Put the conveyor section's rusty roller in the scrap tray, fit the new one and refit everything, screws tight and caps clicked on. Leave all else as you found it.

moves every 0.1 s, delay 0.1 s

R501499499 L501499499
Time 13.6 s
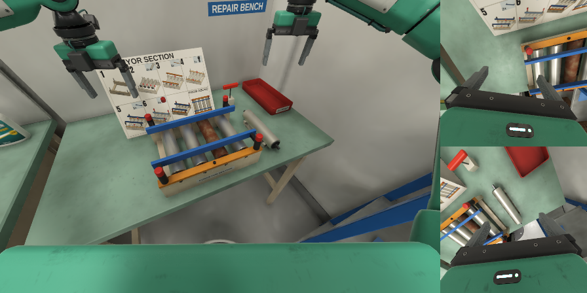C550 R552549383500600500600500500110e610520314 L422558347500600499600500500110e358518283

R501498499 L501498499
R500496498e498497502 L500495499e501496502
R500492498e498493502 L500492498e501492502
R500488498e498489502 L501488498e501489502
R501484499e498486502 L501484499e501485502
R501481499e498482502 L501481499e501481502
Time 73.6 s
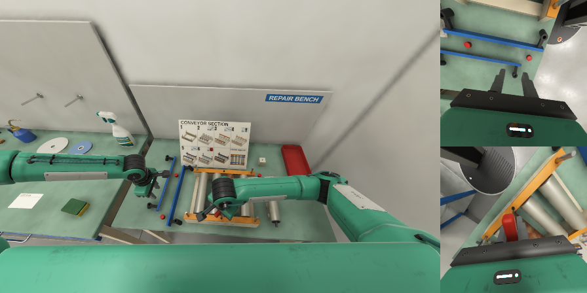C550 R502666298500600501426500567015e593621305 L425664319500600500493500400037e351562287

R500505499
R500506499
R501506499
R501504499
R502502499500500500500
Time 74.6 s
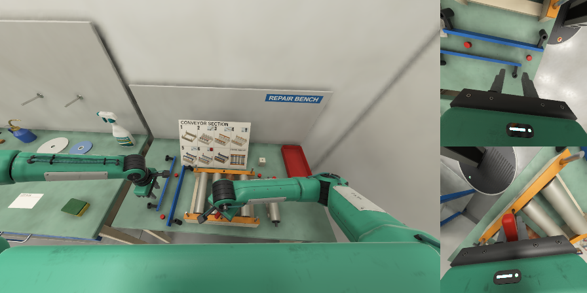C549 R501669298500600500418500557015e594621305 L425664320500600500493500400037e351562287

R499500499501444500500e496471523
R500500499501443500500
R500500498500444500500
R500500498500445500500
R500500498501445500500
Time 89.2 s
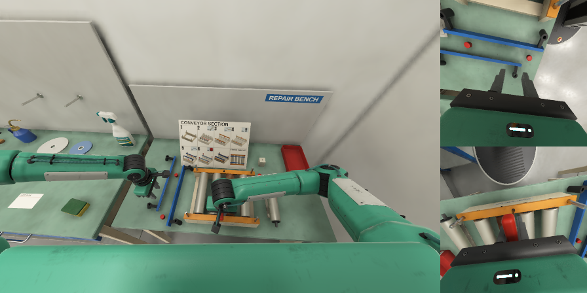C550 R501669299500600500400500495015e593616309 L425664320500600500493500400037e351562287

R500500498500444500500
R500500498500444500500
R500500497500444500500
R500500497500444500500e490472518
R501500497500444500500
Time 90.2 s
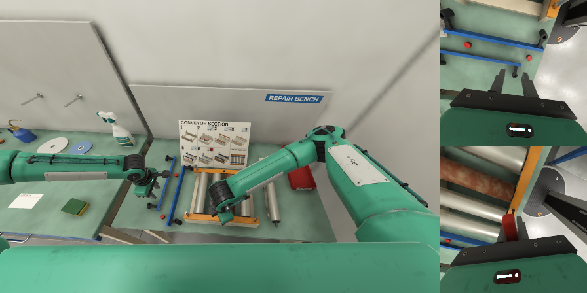C550 R500669297499600500552500415015e584588327 L425664319500600500493500400037e351562287

R502500498500444499500
R502500498500445500500
R502500499500443500500
R502500499501444500500e480471507
R502500499501444500500
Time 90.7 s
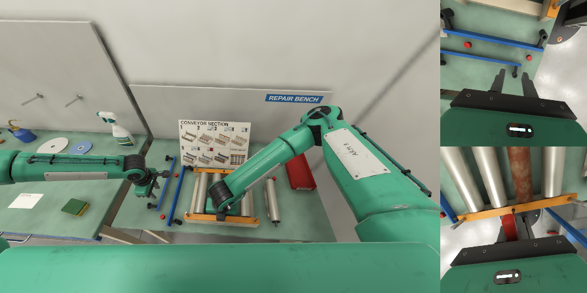C550 R501669297500600499600500502015e576573332 L425664319500600500493500400037e351562287

R502500500500444500500
R501500500500444500500
R501500500501444501500
R500500500501444501500e489486501
R500500499500449501500
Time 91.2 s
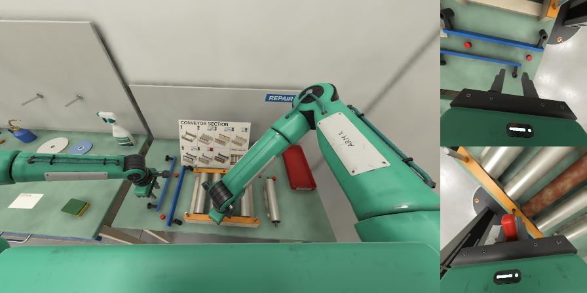C550 R502669297500600500550500587015e565559335 L425664319500600500493500400037e351562287

R500496499e498492500
R500492498500502501500
R499491498500530500500
R500494499500549500500
R500496499500558500500
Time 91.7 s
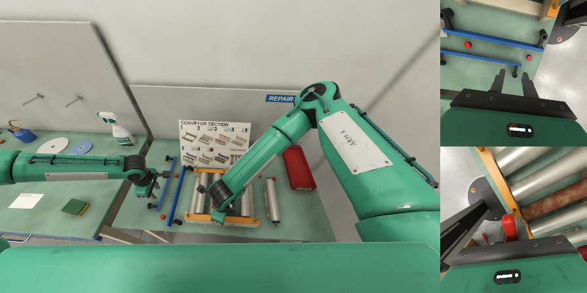C550 R501666297501600500544500590015e566557335 L425664319501600500493500400037e352562287

R500497499500560500500
R500498499500561500500
R499498500501560500500e517526495
R499498500501560500500
R499498500500560501500
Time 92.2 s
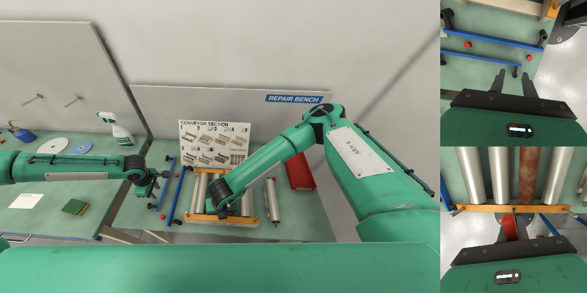C550 R500665297501600500600499501015e576571332 L425664319500600500493500400037e351562287

R500498500500560501500e515524492
R500498501500559500500
R500498501500560500500
R500498501500560500500
R500498501501559500500
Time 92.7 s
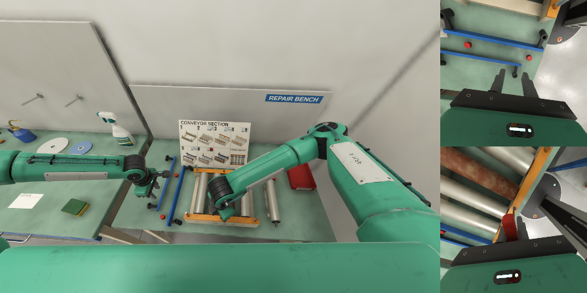C550 R500664298500600499546499411015e584585328 L425664319501600500493500400037e351562287

R500498501501560500500
R501498501500560500500e508524488
R501497501500560500500
R501497500500560500500
R502498500500560500500e505519488
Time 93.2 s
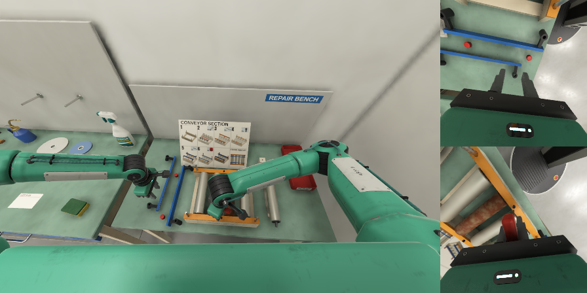C550 R500663299500600499441500419015e589599321 L425664319501600500493500400037e351562287

R502499500500560500500
R501498500500560500500e503521486
R502498500500559500500
R502497500500559500500
R502498499500560500500
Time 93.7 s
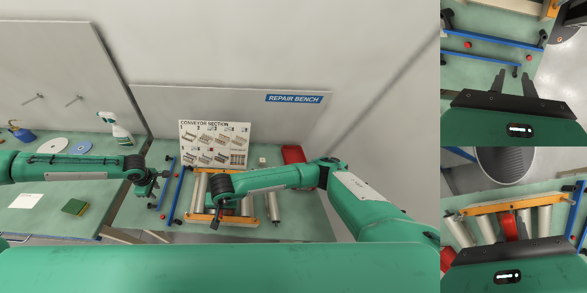C550 R500662300500600499401500516015e592611314 L425664319501600500493500400037e351562287

R502498499500556499500
R502499499500536499500
hold
hold
hold
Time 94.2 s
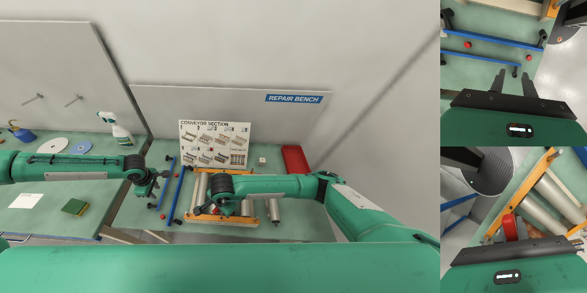C550 R500662300500600500430501572015e592621305 L425664320501600500493500400037e351562287

hold
hold
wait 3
R504505495
R506510492e507501496
R505510494
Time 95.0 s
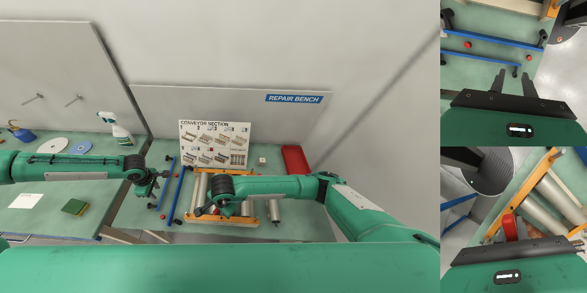C550 R501664299500600499430501572015e592621305 L425664319501600500493500400037e351562287

R502506498
R501505498
R501505499
R501506499
R501506499
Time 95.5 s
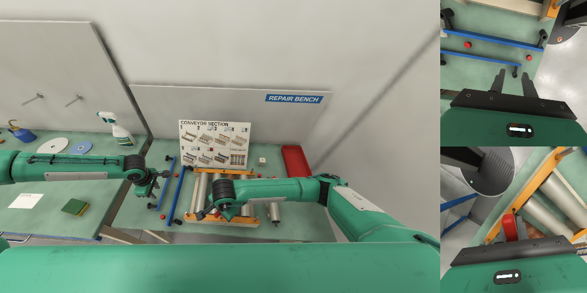C550 R502668298500600499430501571015e594622303 L425664319501600500493500400037e351562287

R501504499501501500500
hold
R501501499500500500500
hold
R501501499500496500500
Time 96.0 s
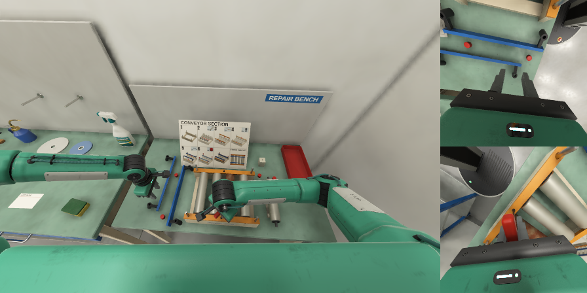C549 R502669298500600500430500572015e594623303 L425664320500600500493500400037e351562287

R501500499500477500500
R500500500500456500500
R499500500500446500500e497472524
R499500499500443500500
R499500498500443500500
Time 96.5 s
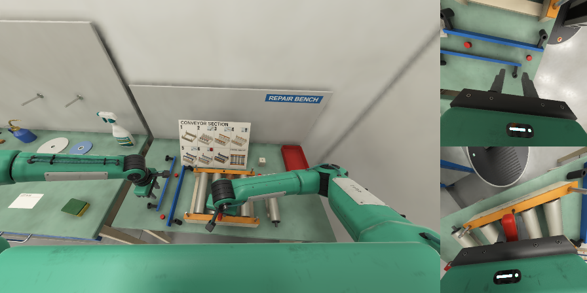C550 R501669298500600500401500516015e593616310 L425664320500600500493500400037e351562287

R500500498500443500500
R500500498501444500500
R500500498501444500500e492472519
R500500498500443500500
R500500498500443500500
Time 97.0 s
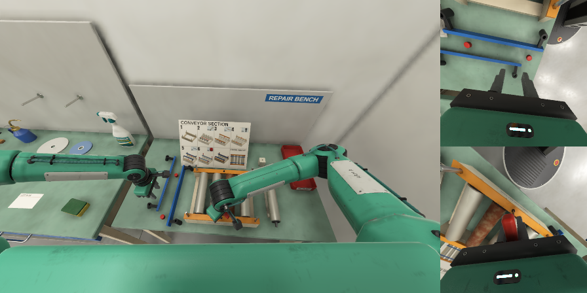C550 R500669298500600501436500423015e589601320 L425664319500600500493500400037e351562287

R501500497500443500500
R501500497500444500500e488472514
R501500497500444500500
R501500498500444500500
R502500498500443500500
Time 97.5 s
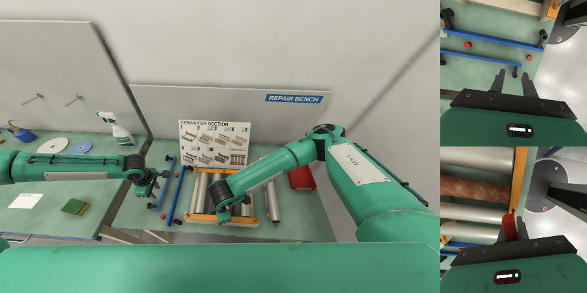C550 R500668297500600500535500406015e583587328 L425664319500600500493500400037e351562287

R502500498500444500500e483470510
R502500498501443500500
R502500498501443500500
R502500499500443500500
R502500499500444500500
